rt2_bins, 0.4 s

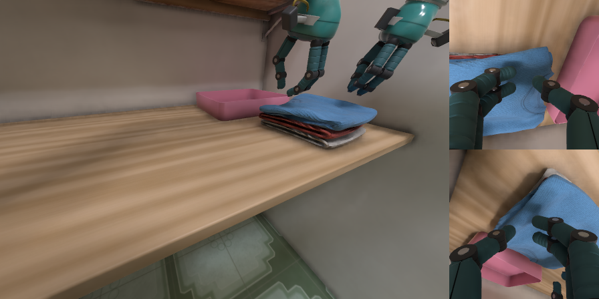R 604 -305 915, 25 25 -94, -94 29 -17, 20, tips 0 -19 145, 12 18 147, -12 18 146. L 574 -131 916, 28 9 -96, 76 58 28, 19, tips 0 19 145, 12 -18 146, -12 -18 147. Base. Head 2 28. Camera 189 3 951, 88 3 -47, 3 -100 0

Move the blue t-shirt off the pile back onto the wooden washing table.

0 130 128 125 117 120 162 216 128 128 128 128 128 128 128 128 128 130 130 127 128 129 129 216 128 128 128 128 128 128 128 128 128 128 128 128 128 128
